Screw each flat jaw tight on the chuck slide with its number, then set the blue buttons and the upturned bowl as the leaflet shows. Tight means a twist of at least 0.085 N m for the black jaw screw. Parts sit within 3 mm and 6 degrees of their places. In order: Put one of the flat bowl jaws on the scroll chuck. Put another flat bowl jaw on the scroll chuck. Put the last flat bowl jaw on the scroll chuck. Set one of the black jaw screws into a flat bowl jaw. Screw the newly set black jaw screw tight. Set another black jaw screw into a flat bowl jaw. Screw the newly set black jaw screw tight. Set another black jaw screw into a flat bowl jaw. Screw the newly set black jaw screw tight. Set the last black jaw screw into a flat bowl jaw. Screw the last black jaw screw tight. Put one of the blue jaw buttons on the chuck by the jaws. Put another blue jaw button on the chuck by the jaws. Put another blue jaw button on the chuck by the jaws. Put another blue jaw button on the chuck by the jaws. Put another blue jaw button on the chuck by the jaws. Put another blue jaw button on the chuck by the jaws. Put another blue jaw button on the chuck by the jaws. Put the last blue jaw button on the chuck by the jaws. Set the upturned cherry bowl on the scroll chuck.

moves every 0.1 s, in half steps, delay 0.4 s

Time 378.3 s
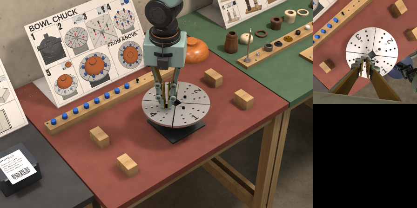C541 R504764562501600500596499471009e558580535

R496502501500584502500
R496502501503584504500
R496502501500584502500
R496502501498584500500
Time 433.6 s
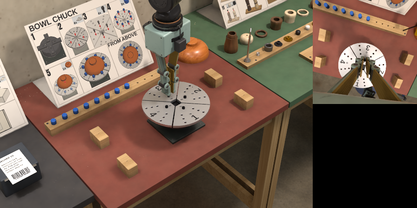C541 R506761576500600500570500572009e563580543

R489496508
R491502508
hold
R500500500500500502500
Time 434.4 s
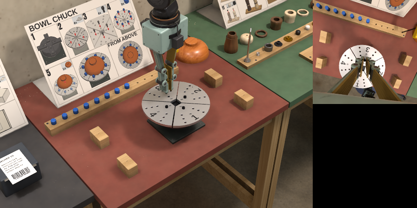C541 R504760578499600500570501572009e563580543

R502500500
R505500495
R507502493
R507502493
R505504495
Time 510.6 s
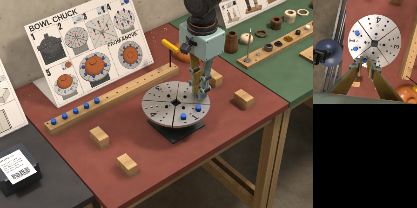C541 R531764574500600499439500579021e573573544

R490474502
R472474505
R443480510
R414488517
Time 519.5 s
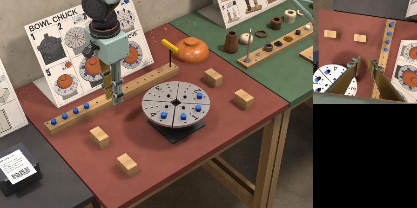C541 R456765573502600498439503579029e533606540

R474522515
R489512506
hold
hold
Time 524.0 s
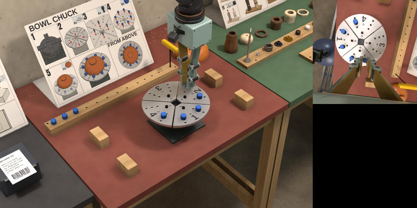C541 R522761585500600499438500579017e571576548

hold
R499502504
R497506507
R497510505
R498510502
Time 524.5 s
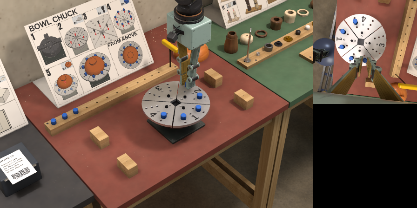C541 R522761585500600499439500579017e571576549

R500510500
R500512500
hold
hold
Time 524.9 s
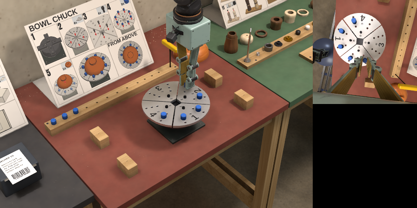C541 R521762586500600499439501579017e570578550

hold
R498502502500500500515
R498500502500500500512
hold
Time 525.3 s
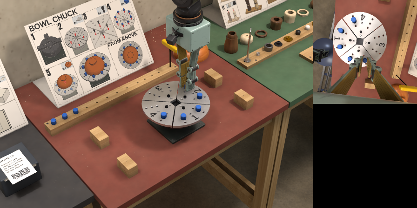C541 R522764586500600499439501579017e569578550

hold
R500498500
R500486500
R496472501
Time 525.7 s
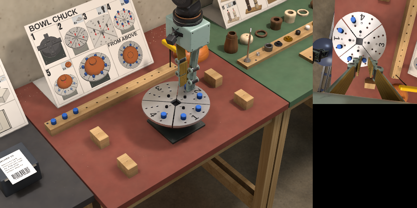C541 R521764586500600499439501579029e569579550

R475470498
R448476495
R415486493
R395494490
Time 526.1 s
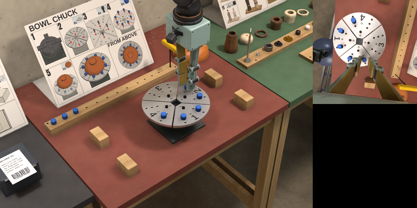C541 R521761586500600499439500579029e571577549

R382506488
R380512487
R378516487
R378520487
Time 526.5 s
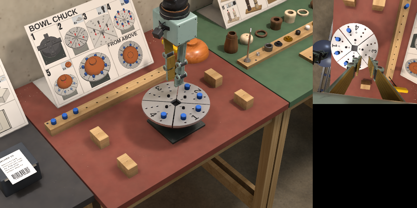C541 R505757585500600499439501579029e565580546

R378522489
R381524491
R381528491
R380530489
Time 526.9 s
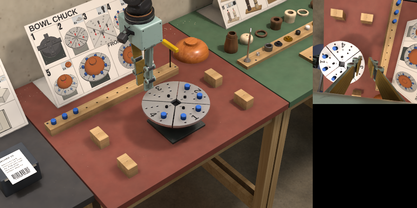C541 R480760582502600499439502579029e550591544

R383532490
R385534492
R393536491
R405534491
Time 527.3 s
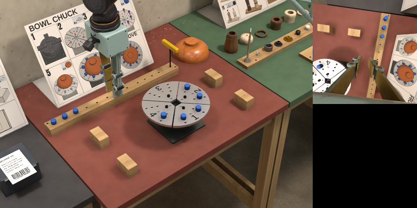C541 R455765579502600499439502579029e535605542

R432530494
R461526497
R484516501
hold
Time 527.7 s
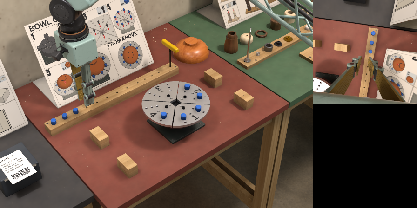C541 R433772577503600499439503579029e522622541

hold
hold
hold
hold
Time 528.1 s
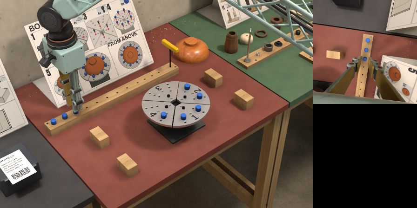C541 R428775577501600499439501579029e519627541

hold
R500510500
R498520500
R498524500
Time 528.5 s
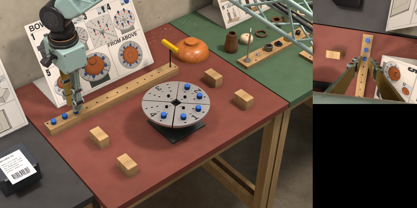C541 R428775577500600499439500579029e519626541

R500520500500500500482
hold
R500506500
hold
hold
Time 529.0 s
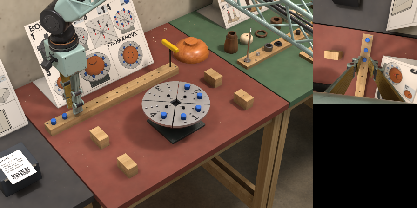C541 R428779577500600499439501579029e518629541

hold
R500498502
R500488500
R506474499
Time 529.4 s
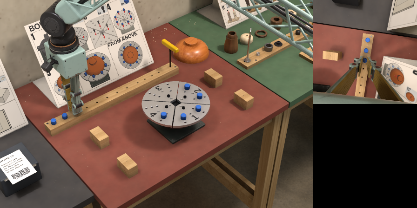C541 R428780577500600499439501579017e518629541

R526464495
R549460489
R576460482500500500500
R594456479
R606458477
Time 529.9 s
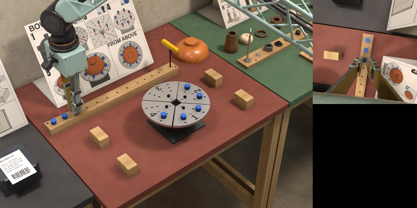C541 R429776576500600499439500579017e520624541

R610462476
R610464476
R610464476
R612468476
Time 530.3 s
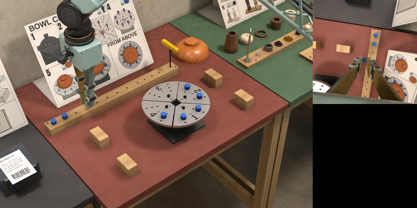C541 R445768573497600501438498579017e533605538

R612478476
R604490477
R590500480
R563510487
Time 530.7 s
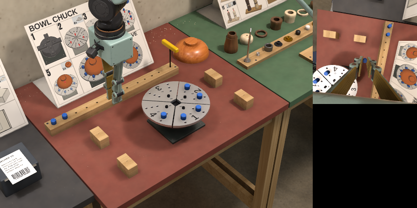C541 R468760568497600501439498579017e547589535

R537516493
R516514499
hold
hold
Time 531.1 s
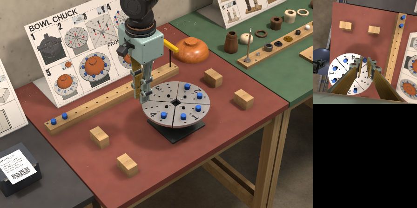C541 R489759564497600500439498579017e556581533

hold
hold
hold
hold
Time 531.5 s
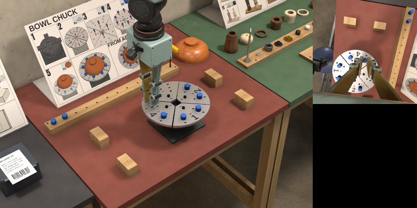C541 R492761564500600499439500579017e555582534

R500502498
R499506496
R499510496
R502510498
R500508500
R500512500
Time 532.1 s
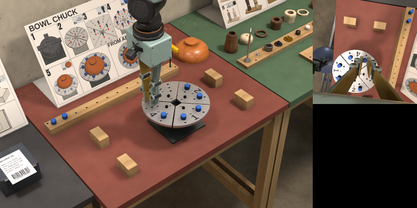C541 R492761564500600500439500579017e555582534

R498510500
hold
hold
R500500500
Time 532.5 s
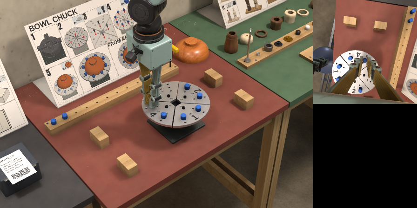C541 R492763563500600500439500579017e554583535

hold
hold
hold
R500500500500500500515
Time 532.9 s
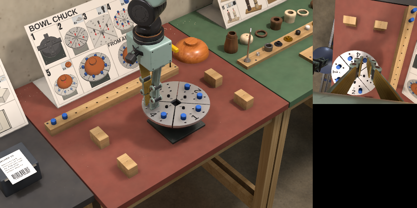C541 R492764563500600500439500579017e554583535

R500500500500500500512
hold
hold
R500496500
R500482502
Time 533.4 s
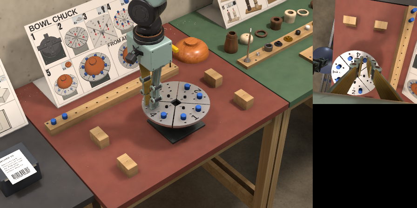C541 R492764563500600500439500579023e554583535

R492472503
R474470505
R450480505
R422492508
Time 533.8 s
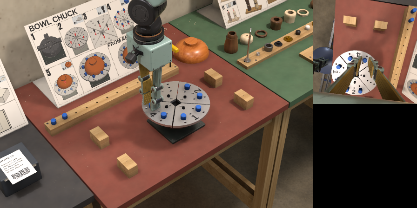C541 R492762563500600500439500579029e555582534

R400504510
R386514512
R386520510
R384526510
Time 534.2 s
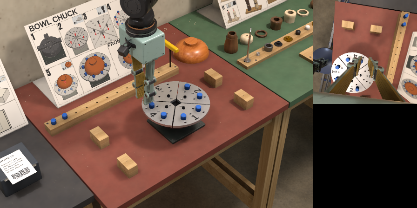C541 R483757565500600499439500579029e552584533

R384530509
R384532509
R386532508
R390534509
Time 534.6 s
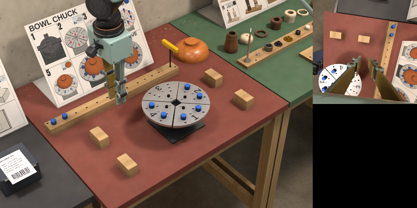C541 R459761567502600499439502579029e538598534

R396534510
R408534510
R426534509
R450530507
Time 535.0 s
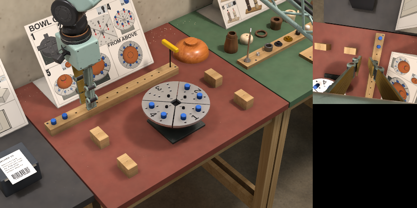C541 R436767568503600499439503579029e524616535

R472522505
R489512504
hold
R500500500
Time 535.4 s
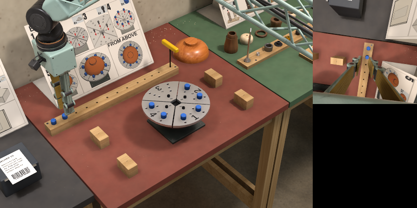C541 R420773570502600499439502579029e515631536

hold
hold
hold
hold
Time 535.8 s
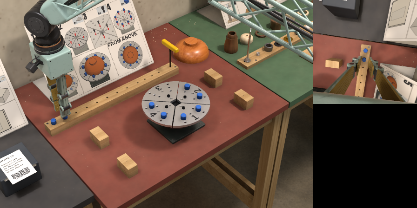C541 R419775570500600499439501579029e514632537

R504510501
R508520501
R506526501
R504522499
R500514500
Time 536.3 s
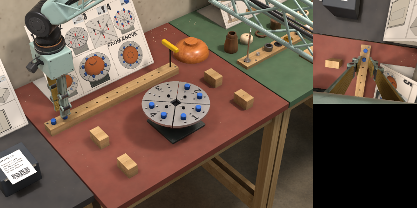C541 R419775570500600500439500579029e515632537

hold
R500500500
R502500500500500500482
hold
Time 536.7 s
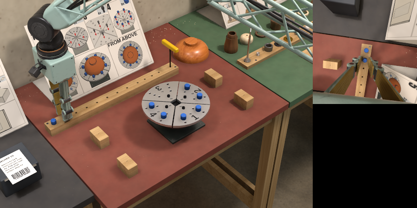C541 R420780570500600499439500579029e514633537

hold
hold
hold
hold
R500498500
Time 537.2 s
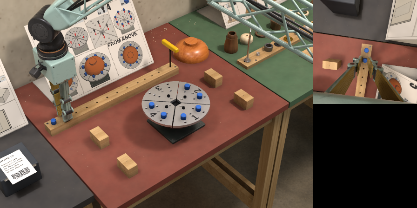C541 R420780570500600500439500579018e514633537

R500488500
R504476501
R523468504
R546468508
R575466513
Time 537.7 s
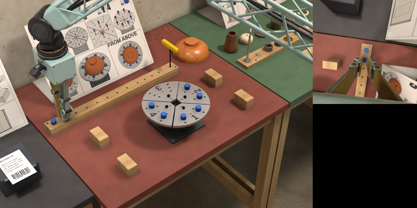C541 R420779570500600500439500579017e514633537

R593464518
R605462522
R610466523
R612470525
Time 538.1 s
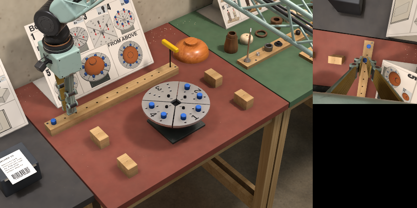C541 R429773572499600500438499579017e521622537

R612472523
R612472523
R614472522
R616476524
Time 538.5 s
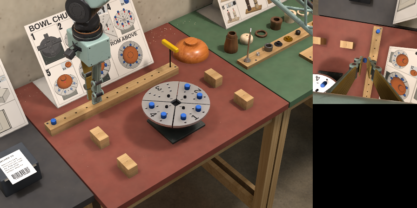C541 R451766577497600500438498579017e535604540

R614480522
R614486522
R612490523
R603498520
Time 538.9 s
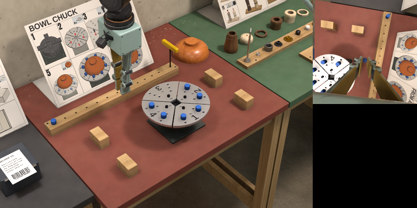C541 R475760582497600500439498579017e549591543

R590506516
R561514513
R534520508
hold
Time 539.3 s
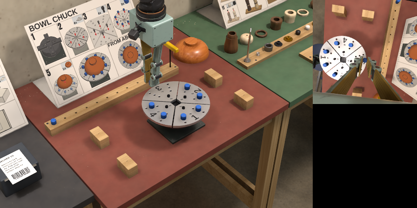C541 R498758586498600500438499579017e562582546

R502506502
hold
hold
hold
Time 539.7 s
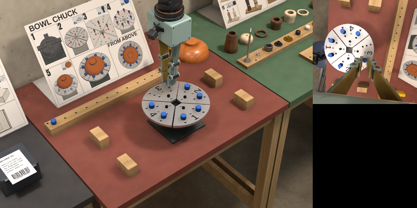C541 R507761588499600499439500579017e564581549

hold
hold
R500502500
R500504500
R500508498
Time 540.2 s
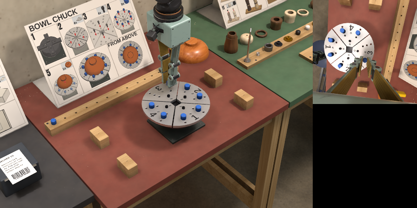C541 R507761588500600500439500579017e564582549

R500510498
R500510498
R500510500
hold
R500504500
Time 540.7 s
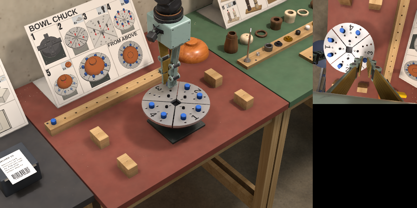C541 R507763588500600500439500579017e563582549

hold
hold
R500502500500500500515
R500502500500500500512
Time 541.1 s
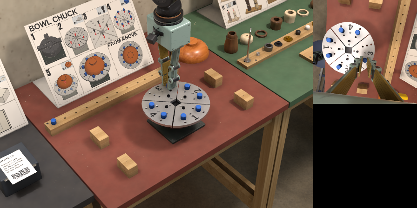C541 R507764588500600500439500579017e562583550

hold
R500500500
R500490500
R498476500
R485468495
R461472489
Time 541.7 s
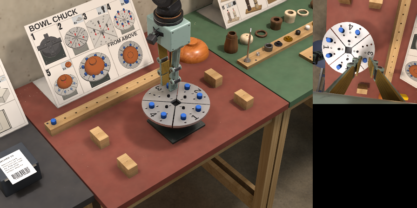C541 R507764588500600500439500579029e562583550

R430484482
R400496475
R385506470
R379512471
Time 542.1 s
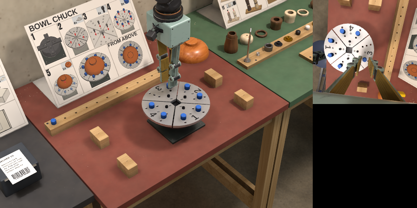C541 R505759587499600500439500579029e563581547

R381516472
R379518473
R379522471
R376522467
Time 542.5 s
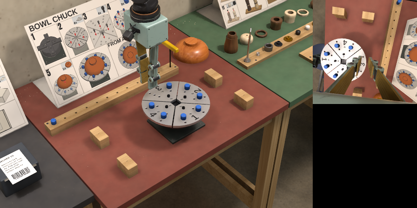C541 R484758582501600499439501579029e551589543

R376526467
R376528467
R377530469
R377530473
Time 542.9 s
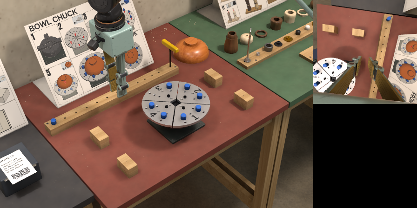C541 R459762576502600499439502579029e536602539

R384530474
R396532476
R417532480
R443528490
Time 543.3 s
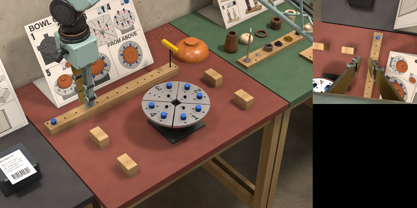C541 R433767568503600499439502579029e521620535

R469520497
hold
hold
hold
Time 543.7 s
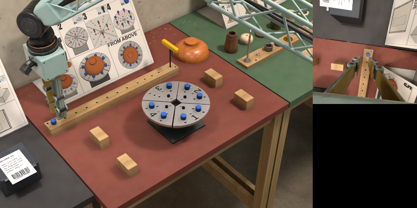C541 R414773563503600499439502579029e511636532

hold
R500500500
hold
hold
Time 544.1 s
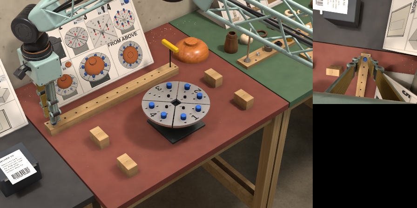C541 R411775563500600500439501579029e511637532

hold
R500510502
R500520502
R500524502
R500518502500500500482
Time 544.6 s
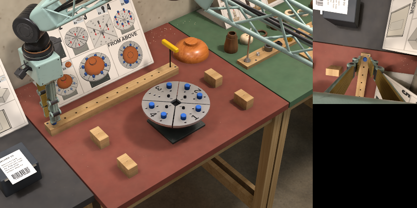C541 R411775563500600500439500579029e511636532

R498510502
hold
hold
hold
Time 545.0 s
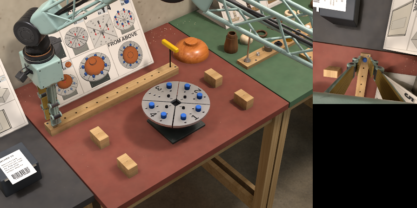C541 R411779564500600500439500579029e510639533

hold
R500498500
R502488500
R508476501
R529468503
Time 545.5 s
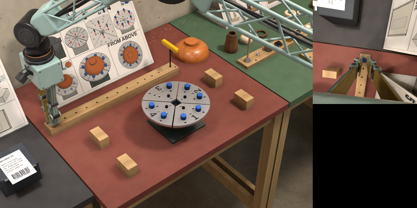C541 R411780564500600499439500579017e510639533

R554466509
R584464514
R603462518
R615464520
